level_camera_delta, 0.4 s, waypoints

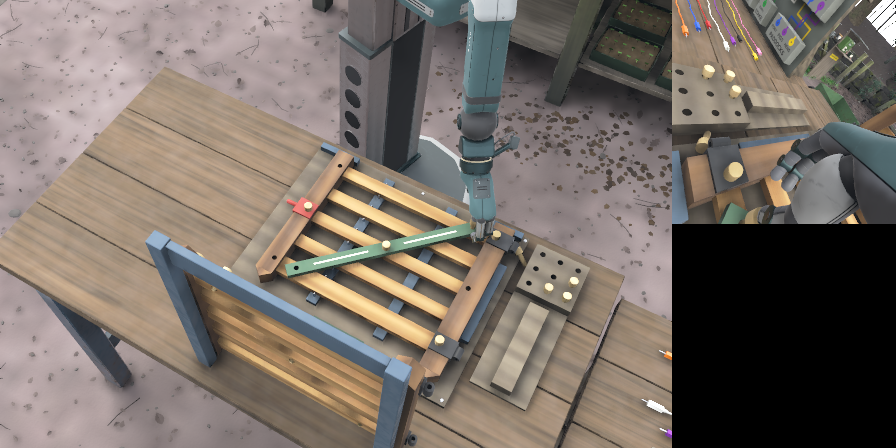R 293 1302 805, 0 100 0, 6 0 -100, 27, tips 15 26 124, 24 68 125, 6 68 125. Base. Camera 1397, 0 85 53, 100 0 0

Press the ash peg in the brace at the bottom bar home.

R501517502500500500501t500500500i500500500m500500500 B500500500
